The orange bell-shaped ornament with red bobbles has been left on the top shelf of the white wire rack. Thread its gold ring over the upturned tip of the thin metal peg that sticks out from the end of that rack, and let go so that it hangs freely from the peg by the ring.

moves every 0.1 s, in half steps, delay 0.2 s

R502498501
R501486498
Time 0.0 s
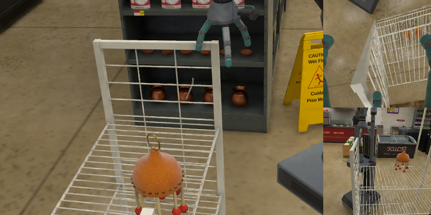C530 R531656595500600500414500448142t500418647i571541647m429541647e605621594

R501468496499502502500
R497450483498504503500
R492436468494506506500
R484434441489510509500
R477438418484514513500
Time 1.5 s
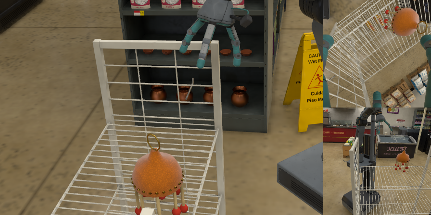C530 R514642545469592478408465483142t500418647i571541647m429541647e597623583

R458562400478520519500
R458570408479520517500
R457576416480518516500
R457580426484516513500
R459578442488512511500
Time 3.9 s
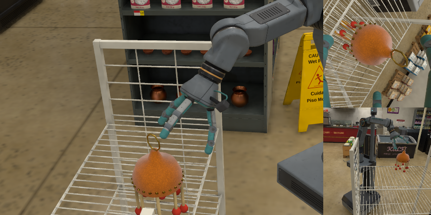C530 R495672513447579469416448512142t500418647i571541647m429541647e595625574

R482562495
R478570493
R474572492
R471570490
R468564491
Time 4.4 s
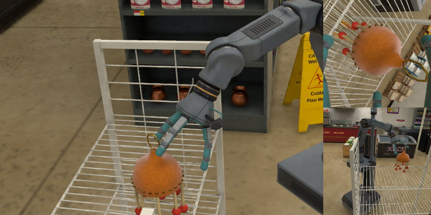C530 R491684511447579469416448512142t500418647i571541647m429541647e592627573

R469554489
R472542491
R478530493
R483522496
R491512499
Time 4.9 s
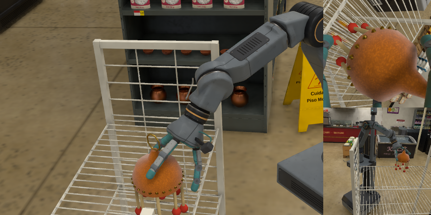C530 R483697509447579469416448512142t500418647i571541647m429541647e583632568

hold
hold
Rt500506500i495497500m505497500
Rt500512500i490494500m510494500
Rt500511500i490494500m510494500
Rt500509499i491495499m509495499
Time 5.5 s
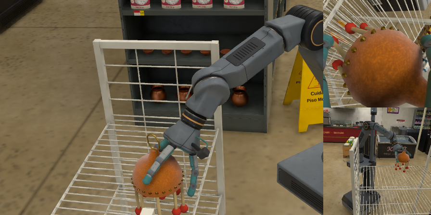C530 R482699508447579469416448512140t500422647i568539647m432539647e582633568

Rt500506500i491495500m498501500
Rt500498501i498499501m502499501
Rt500499502i495497502m509496502
Rt500504502i490493502m514493502
Rt500507502i487493502m514492502
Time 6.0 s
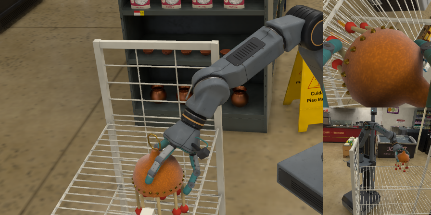C530 R482699508447579469416448512124t500430647i559535647m438535647e582633567

R502492501
R502484501
R502472501t500506501m512494501
R501460503
R502458504
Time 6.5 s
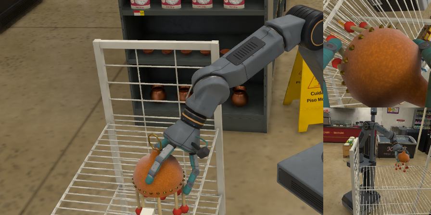C530 R482698508447579469416448512120t500430648i558532648m441533648e582633568

R502460504
R503472502
R502484501i490496501
hold
hold
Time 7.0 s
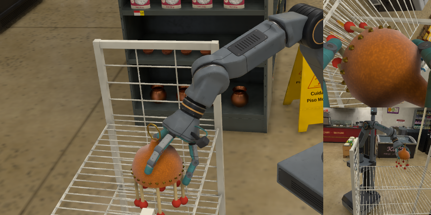C530 R482691508447579469416448512119t500430648i557532648m442532647e583632568

Ri490495501
hold
R509496511498498499500i492496501m509495501
R523496527500496500500
R540494545500494500500t500505501i493496501m508496502
R556494561500492500500
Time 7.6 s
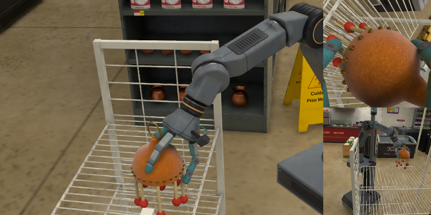C530 R484690509447579469415448511118t500430648i556532648m443532647e584631569

R569494577500490500500m507496501
R582494590500488500500i494497501m506496501
R591496598500488500500
R593496602500488500500
R595498603501488498500
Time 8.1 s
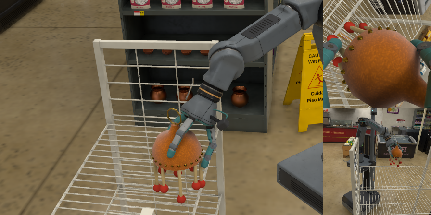C530 R499690525449578464415447505117t500430648i556531648m443532648e600623581

R595498603501488498500
R595500603501488498500i496496500
R595502603501488498500
R595504603501490498500m505496500
R595506603501490498500
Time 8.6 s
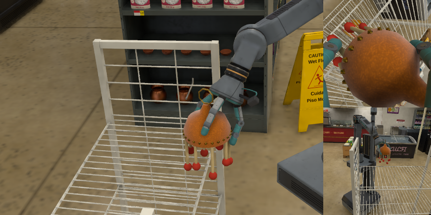C530 R519690547452578460415447497116t500430648i556530648m444531648e622618593

R592508604501492498500
R589510604501492498500
R585514607501494498500t500511500i491495500m509494500
R582516612501494498500
R575520614501494498500
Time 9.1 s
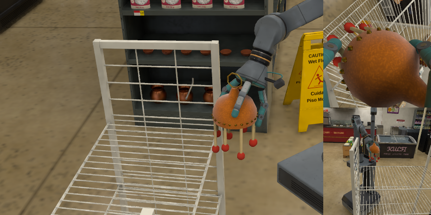C530 R539692569455578457416447492115t500430648i555530648m444530648e642620594

R569522617501494498500i492494500m509493500
R559524621501494498500
R551526627501492498500
R538528631501492498500
R528530636502490497500
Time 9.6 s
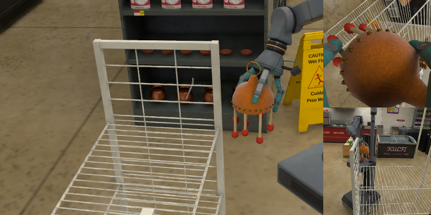C530 R554697594457578455416447488113t500431647i555530647m445530647e643620583

R513532636502490497500
R501534637499490497500
R485538636501490498500
R471540634501490498500
R459542628501490498500m507494501
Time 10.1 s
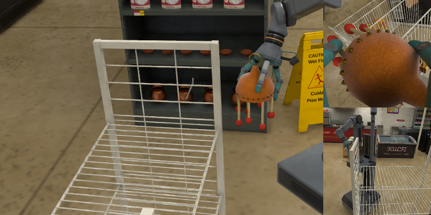C530 R557703620460578452417447482112t500432647i554529647m445530647e627618593

R447542623501490498500
R437544617501490498500
R427546610500488500500
R415550600502490501500
R402552584502490501500
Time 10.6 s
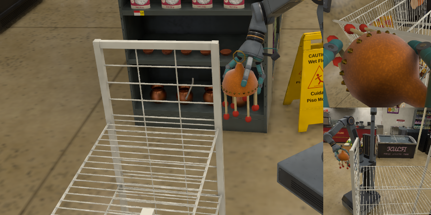C530 R545713648466578449419448475112t500432647i554529647m446529647e606625624

R393552557502492501500i494494501m506495501
R389550527500492500500
R395542496
R411532472
R433522460502498501500
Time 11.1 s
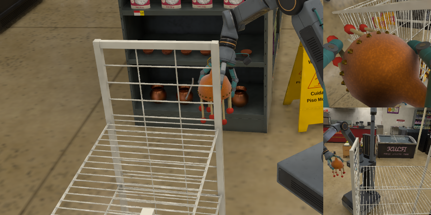C530 R524724659469578446421448469111t500432647i554529647m446529648e588638640

R455514459
R475506469
R490502482
hold
hold
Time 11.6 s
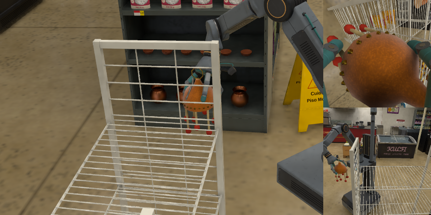C530 R514727652470579446421448468111t500432647i554529647m446528648e582640638

hold
hold
Rt500510501m504496500
hold
R502498497
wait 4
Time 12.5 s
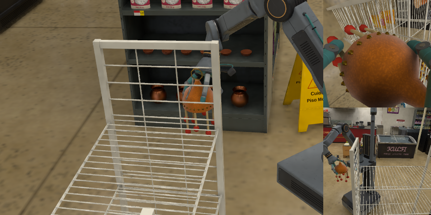C530 R513728651470579446421448468110t500433647i554529647m446528648e582640637

R497498493
R494498484
R489500473
R487502465
R486504460
R487506458
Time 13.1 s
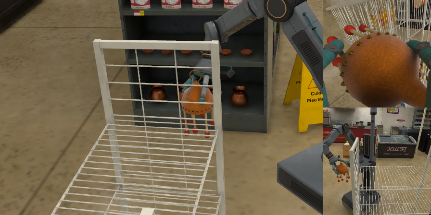C530 R512728648470579446421448468110t500434647i554529647m446528648e581639635

R490510457
R490512460
R495516468
R497518476
R500520486
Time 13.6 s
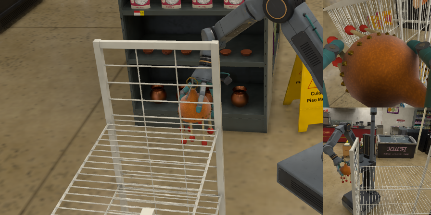C530 R509730640470579446421448468109t500434647i554529647m446528648e580638632

R500516493
hold
hold
Rt501508501i494494500m505497500
R503498499
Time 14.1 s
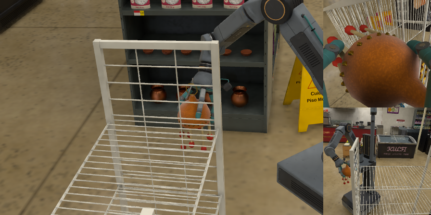C530 R508734637470579446421448468109t500434647i554529647m446528647e578639631

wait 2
Rt500504500i497497500m502498500
R503496502t500501500i500501500m500499500
R504494505t500498500i502501500m498501500
R506490506t500496500i504502500m496502500
R509480511t500490500i510506500m491507500
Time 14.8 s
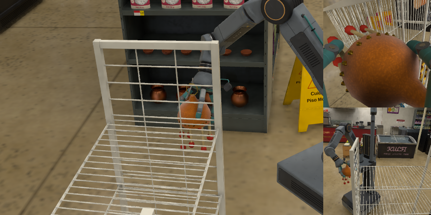C530 R508734637470579446421448468111t500433647i554529647m446528647e578639631

R515470517t500486500i516511500m485511500
R526452529t500489499
R537434539m493505499
R549414549i501502499
R556402556t500501500m500501500
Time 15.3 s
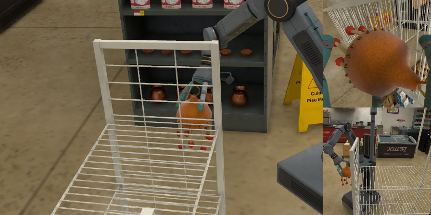C530 R511728641469579446421448468142t500418647i571540647m430540647e581637632

R565396557t500501500
R570398553m500501500
R567404547
R560418540
R545436530
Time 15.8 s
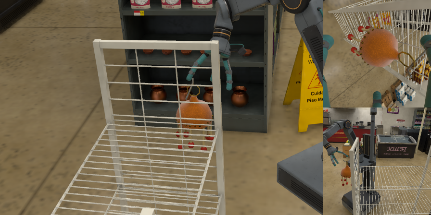C530 R524707653469579447421447468142t500418646i571541646m429541647e592632631

R532456521
R518474512
hold
hold
hold
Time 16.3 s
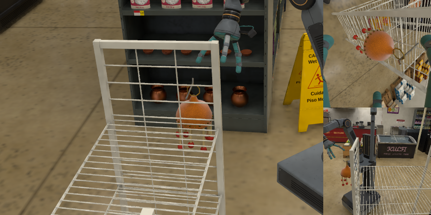C530 R532696658469579446421448468142t500418646i571541646m429541647e598629631

hold
hold
hold
hold
hold
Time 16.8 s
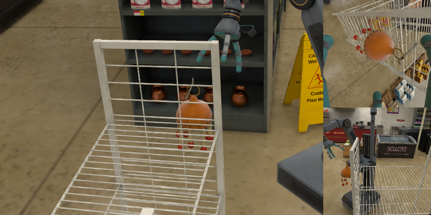C530 R532696658470579446421448468142t500418646i571541646m429541647e598630631

hold
hold
hold
hold
hold
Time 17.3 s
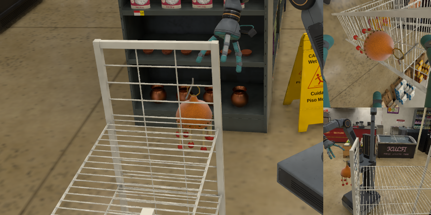C530 R532696658470579446421448468142t500418646i571541646m429541647e598630631

done
